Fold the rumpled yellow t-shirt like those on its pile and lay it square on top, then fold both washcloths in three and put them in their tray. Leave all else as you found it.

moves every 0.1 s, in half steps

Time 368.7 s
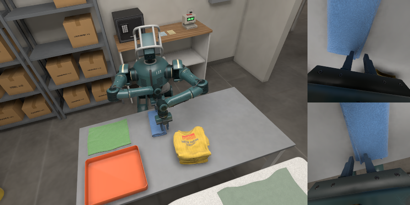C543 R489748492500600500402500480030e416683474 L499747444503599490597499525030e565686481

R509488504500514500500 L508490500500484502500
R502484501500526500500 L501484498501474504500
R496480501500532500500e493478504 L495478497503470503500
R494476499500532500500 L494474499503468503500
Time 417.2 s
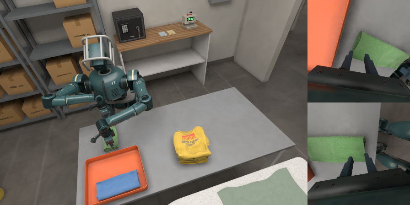C543 R392741466505599487458514590034e319672453 L408740415495599514459486590035e471687452

R485508495499528496500 L485510495503528503500
R489504498500516498500 L491506496502518501500
R498502499500506498500 L496502499500506502500
L500500500
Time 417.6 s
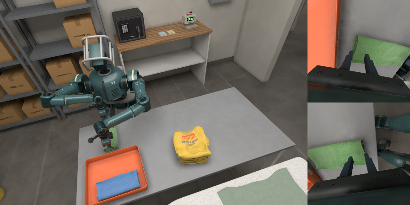C543 R390742465505599486471515595034e317671454 L405742415496599516472484595035e468689451

hold
R500500500500500500514 L500502500500500500514
R500506502 L500506500
R500514502 L500514500
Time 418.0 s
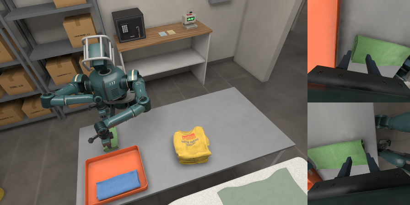C543 R390742465505599485472515595048e317671453 L405742415495599515472484595048e469689451

R502520501500502502500 L500520502
R502524501 L500522502500502500500
R504524501498502500500 L500524502
R502524501 L498526500498502499500
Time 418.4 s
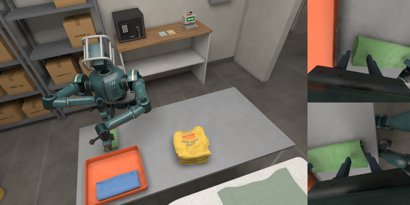C543 R391747465504599485473516595048e319673452 L406747415495599516473484595049e469692451

R502522500 L500524500
R504518499500502500500 L500518502500502500500
hold
L500502500
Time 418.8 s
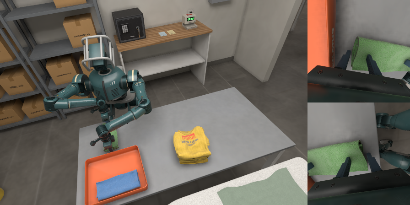C543 R392751465504599485474516595048e321676451 L406751415496599515474484595049e469693451

hold
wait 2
R500502500 L500502500
R500506500 L500506500
R500506500 L500508502
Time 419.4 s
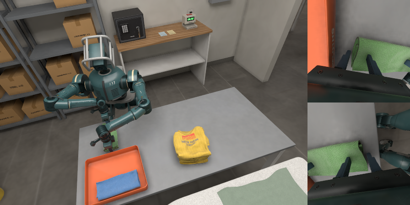C543 R392752465504599485474516595048e321676451 L405752415496599515474484595049e469694451

R500506500 L499506502
R500506500 L500506500
L500508500
R500504498
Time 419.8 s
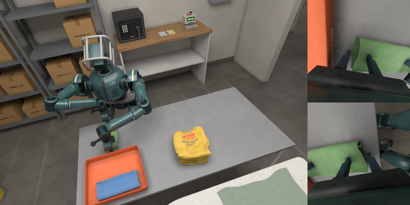C543 R392752465504599485474516595048e321676451 L405753415496599515474484595049e469694451

hold
R500504500 L500506500
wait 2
R502504500500500500460 L500506502500500500460
R502504500500500500460 L500506500500500500460
R500504498500500500460 L500506500500500500490
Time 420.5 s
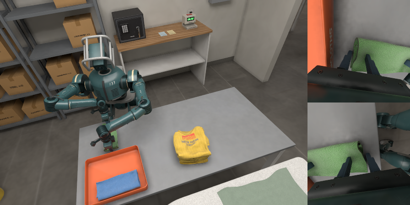C543 R392753465504599484474516595040e321677451 L405753416496599515474484595036e469694451

R498504500502500501490 L501506498500498500490
R499504502502500501490 L501506498500498500490
R499506502502500500490 L501506496498500500490
R499506502502500500490 L503506493498500499490
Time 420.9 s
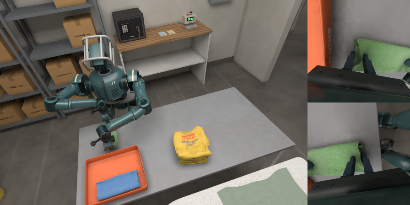C543 R392753465504599484474517595023e321677451 L405753416495599516474483595026e469695451

R499506504502500501490 L503506493498500499490
R499508504502500501491 L504508493498498499490
R497508505504500501493 L504508491496498499491
R497508507504498501494 L506508488496498499493
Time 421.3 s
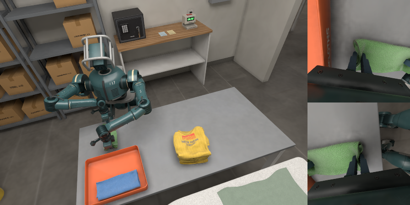C543 R392752464505598483474518595010e321676451 L405753417495599517474483595013e469695451

R497508507504498501495 L506508488496498499493
L506508488496498499495
R496508509505500503500 L506508488496500499495
L506508488496500499495
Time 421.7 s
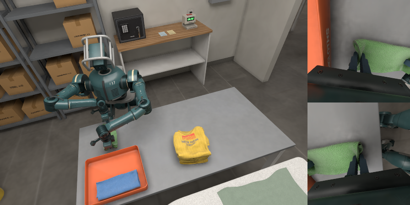C543 R392752464505598483474518595008e321676451 L405752417495598517475483595009e469695451

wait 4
R496510509
L507506488
hold
L506508488
R496508509
hold
hold
R497506507507500503500 L506502490495498497500
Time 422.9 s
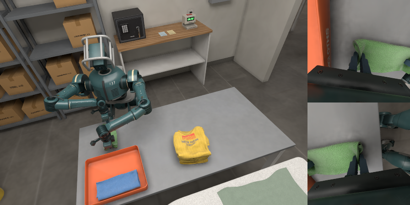C543 R392752464504598483474518595008e321676451 L405752417495598517475483595009e469695451

R499502504509500502500 L506496492493498496500
R499494502 L505488495493498496500
R498488500 L503482495
R497482503504498501500 L503478497498496499500
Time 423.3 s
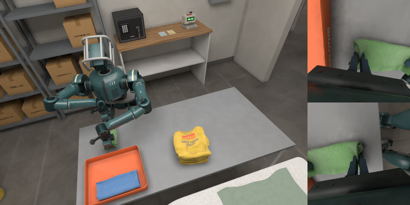C543 R392750463504599486474515595007e320676451 L405750417497599514474485595009e469693451

R495474505502496501500 L503474497498494500500
R492470502502492501500 L508470498498490500500
R489470498502486501500 L513468501498486500500
R487468495502482500500 L516464500498482500500
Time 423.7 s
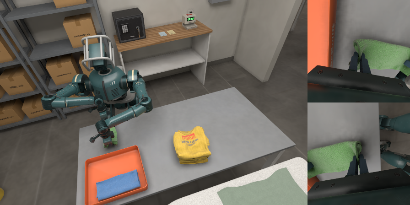C543 R391744463504599487468514594007e317673453 L406744418495599514467486593009e472690452

R484464493500480500500 L518460500498480499500
R485464487500478500500 L520462497498478499500
R487464480500476500500 L521462493498474499500
R487466472500474500500 L524464488498472499500
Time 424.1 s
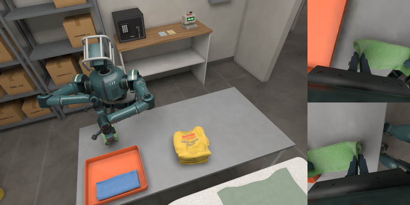C543 R388736460507599487453515587007e310672455 L410736418494599512453487587008e476686454

R486470468498472500500 L528466487496472501500
R488472464498470500500 L531468485496470501500
R490474459498470500500 L533470482496468499500
R493478452496468499500 L532472480494466499500
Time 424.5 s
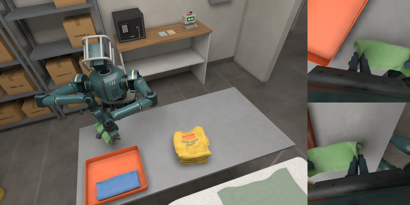C543 R386730451511599487435517575007e305672457 L416729415491599508435488575008e480683456

R494482448496468499500e487504505 L532476480494466499500
R495486442496468501500 L535482482494466499500
R493490436494466501500 L535488482494466499500
R495498433494464501500 L530496481494466499500
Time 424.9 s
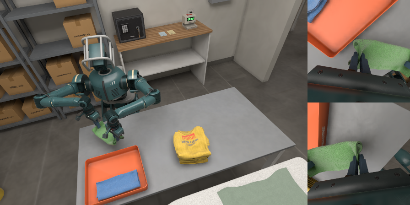C543 R385727438514598487419519556007e303674457 L423725411490599501418491557008e486681459

R497502435494466501500 L528500479494466499500
R501502432494466501500 L527500475494466501500
R504502427492466502500 L525498476492466502500
R506504427492466502500 L525500476492466502500
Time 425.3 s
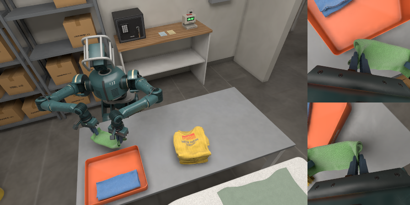C543 R385727423517598487408521532007e305678455 L429725406489599494407492535008e489681461

R510506430492466502500 L526500478492466502500
R510504430492468502500 L523502476492468502500
R510500428492468502500 L521500477492470502500
R512500427492470502500 L519500477494470501500e508492508
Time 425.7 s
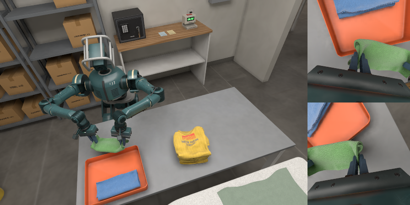C543 R387728410519597486403521511007e312682452 L433725402490599486401492514008e491681463

R512500427492472502500 L517500477493470504500
R513500431493472504500 L515500478493472504500
R514500437493474504500 L513500478494476501500
R515500441492476502500 L512498479494478501500
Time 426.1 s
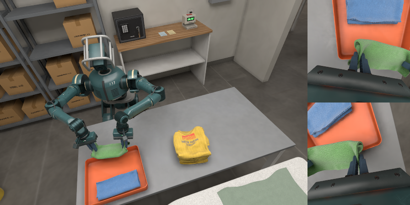C543 R391728393521597486403519487007e323684449 L437725396492597479401490492008e492680463

R516502445492478502500 L508498482495478503500
R517500449493480504500 L508498482495480503500
R516500453493482504500 L508500482495482503500
R512502462494486501500 L506504480494486501500
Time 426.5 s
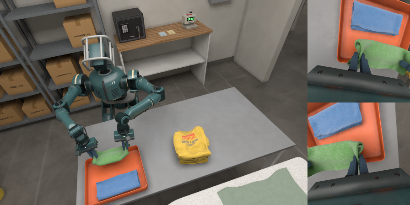C543 R394728383521597486405517473007e336685448 L439725392493596474403487479008e492680463

R509506469494490501500 L506506480496490501500
R508514473 L506514482498494500500
R506522480 L509522484
R503530487498500500500 L505528487498498500500
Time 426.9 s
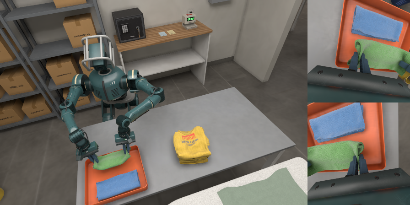C543 R396731376522596484407515467007e345687448 L441728388494596471405486473008e491682462

R502534491 L502532491
R501538496 L501536496498500499500
R500540500 L502536500
R498540500 L500538502
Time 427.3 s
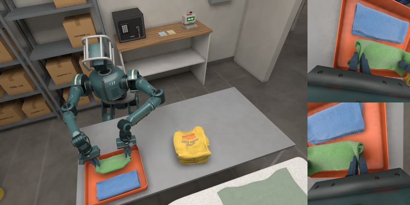C543 R397740375521596484407515467007e345691448 L441736386494595470405486474008e492685462

R498540499 L500538502
R498538499 L502538501
R496534499 L502538501
R496530501 L502532501
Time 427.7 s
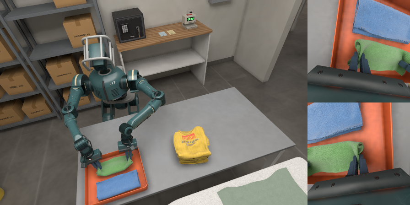C543 R396748375522596483407515467007e344696448 L441744387494595470405486474008e492689462

R496526501 L504526501
R496520499 L504518501
R496516499 L504514499
R496516499500500500500 L504508499
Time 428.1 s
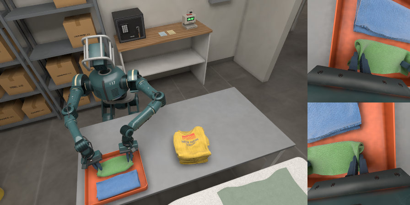C543 R396751375522596483407516466007e343697448 L442749387494595469405485474008e493691462

hold
hold
R496508499500504502529 L502500500504502499528
R496502499500506502500 L502500500504504499500
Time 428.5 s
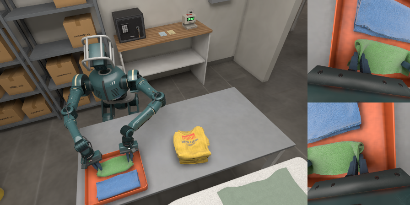C543 R396751375523596482407516467012e342697447 L442749387494595470404486475012e492691461

R498498499499506502500 L501500498504506499500
R500494500498506500500 L502500500504506501500
R494492499 L504500501
R489492498 L511498502
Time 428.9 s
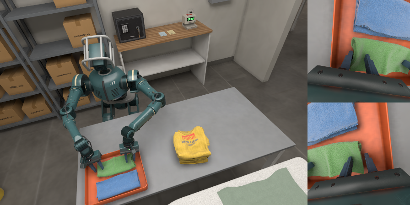C543 R395750375522596481406516471036e340696447 L443749387492596473404486478036e492692461

R487492497 L515494503
R485494495 L517492504
R485494495 L515492505
R487492497 L512490506
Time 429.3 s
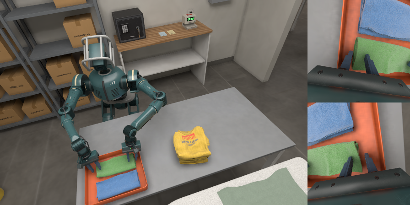C543 R392749374522596481406516471036e338696447 L446748388492596473404486478036e495691463

R490486500 L510484506
R490480502 L505478505
R493474504500500502500 L503474505
R497472505502500501500 L501470506502502500500e501478504
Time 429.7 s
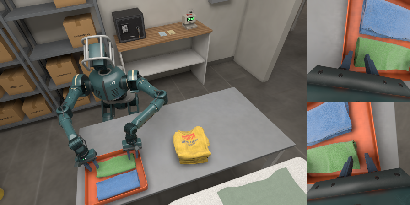C543 R389744374521596481406515471036e336694447 L447743389493596473404486478036e496689464

R498466509 L498464509
R497462513502500501500 L494460512504500501500
R495456515504500501500 L493460514
R498456517 L493460516502500501500
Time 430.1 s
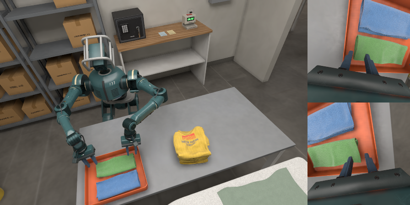C543 R389737376521596483405515471036e334689447 L447736391492596475403486478036e496685465

R497456521502502501500 L494462520504500499500
R494460528503504503500 L493462524506502499500
R488462538505506503500 L493462532505504497500
R480464548505506503500e453468509 L497462540505506497500
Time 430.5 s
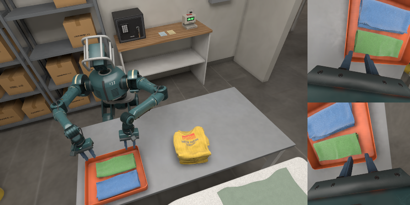C543 R387727383518597485404514474036e329684448 L445726397493597478403488479036e497681467

R474464555503506503500 L498464546505506497500
R471466560505506505500 L499466549505504497500
R471472560505506505500 L498470552505504497500
R473478560505506503500 L498474552505506497500
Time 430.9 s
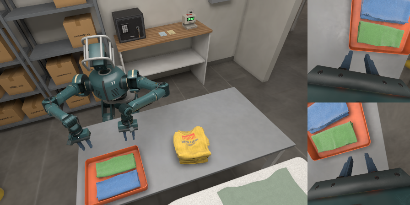C543 R382720394515598486403512479036e317678452 L445719406494598482402491482036e500677470

R473482560505506503500 L497480550505506497500
R472486558505506503500 L494484546506504499500
R477486559505506503500 L494486546506504499500
R478486563505506503500 L495486548506506499500
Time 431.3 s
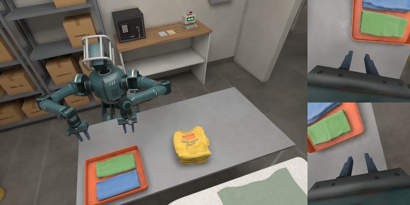C543 R375716409512599488402510484036e306675456 L444714419495599486401493486036e503675474

R476486565505506503500 L495488550503506497500
R474488566505506503500 L493490551503504497500
R474492564503506503500 L493492551506504499500
R473494562503504503500e467488524 L492494553506506499500
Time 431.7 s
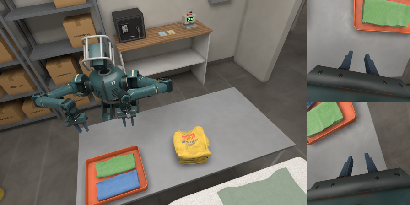C543 R370713424509599490401508489036e298673460 L442712430496599489401495489036e505674477

R471494562505504505500 L490496554505506497500e507490513
R473496560505506503500 L491498549503504497500e505490511
R484498537 L494500528e504496507
L498500509
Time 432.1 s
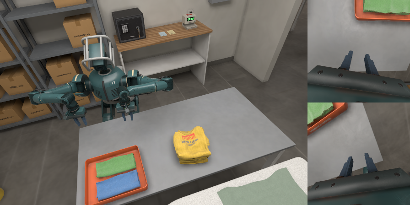C543 R364712435507599492400506493036e291672465 L440711440498600491400497493036e507673479

R502502500502500501500
hold
R500500500
hold
L500500498
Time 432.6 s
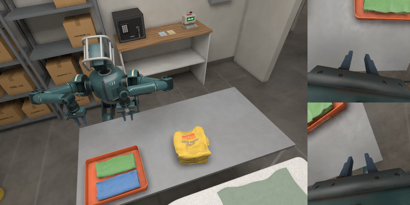C543 R364712435506600493400506493036e292672465 L440712440498600492400497492036e506673479

hold
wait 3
L498500500
hold
hold
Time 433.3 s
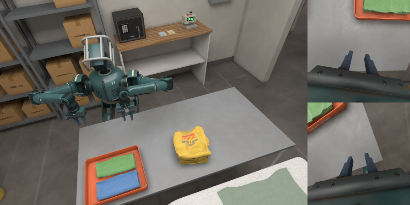C543 R364712435506600493400506493036e292672465 L440711440498600492400497492036e506673479

hold
hold
hold
hold
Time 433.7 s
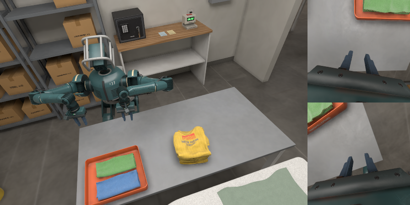C543 R364712435506600493400506493036e292672465 L440711440498600492400497493036e506673479

hold
hold
hold
hold
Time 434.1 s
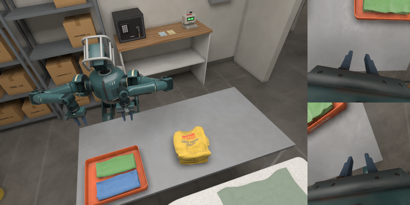C543 R364712435506600493400506493036e292672465 L440711440498600492400497493036e506673479

done
